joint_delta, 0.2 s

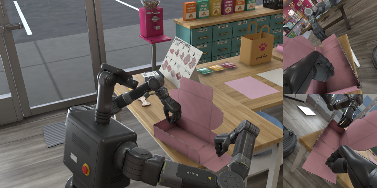R joints 84 55 -58 86 113 -81 -59, 541 -250 807, 0 8 -100, 6 99 8, 0, tips 12 50 121, 21 48 124, 4 52 125, -12 51 121, -28 53 109. L joints 82 28 -46 97 86 -89 -21, 524 56 854, 0 0 -100, -15 99 0, 0, tips 15 -38 125, 21 -50 125, 4 -52 125, -13 -52 122, -28 -55 109. Torso joints 130. Base. Camera -463 -968 1738, 55 70 -45, 77 -64 -5

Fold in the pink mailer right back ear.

R519470496416498460444500t507524486i498484492m501491496r500501500l500500500 L484493487513468521531500t500496499i500501500m500501500r500500500l500501500 B500500500
